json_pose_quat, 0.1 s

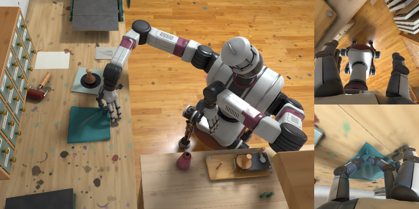R 682 -471 19, 31 0 -95, 0 100 -1, 0, tips 0 -11 143, 23 86 141, 0 6 142, -23 82 143. L 458 -50 106, 0 0 -100, 0 -100 0, 126, tips 0 76 145, 23 -74 147, 0 -74 147, -23 -74 147. Camera 1161 106 1189, -48 -28 -83, -62 78 10
{"right": {"position": [0.682, -0.471, 0.019], "rotation": [0.159, -0.002, 0.987, -0.003], "gripper": 0.000, "thumb": [0.000, -0.011, 0.143], "index": [0.023, 0.086, 0.141], "middle": [0.000, 0.006, 0.142], "ring": [-0.023, 0.082, 0.143]}, "left": {"position": [0.458, -0.050, 0.106], "rotation": [0.001, 1.000, 0.002, 0.000], "gripper": 0.126, "thumb": [0.000, 0.076, 0.145], "index": [0.023, -0.074, 0.147], "middle": [0.000, -0.074, 0.147], "ring": [-0.023, -0.074, 0.147]}}

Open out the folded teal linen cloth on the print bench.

{"right": {"position": [0.682, -0.471, 0.021], "thumb": [0.000, 0.005, 0.135], "index": [0.023, 0.079, 0.145], "middle": [0.000, -0.014, 0.132], "ring": [-0.023, 0.078, 0.144]}, "left": {"position": [0.458, -0.050, 0.105]}}
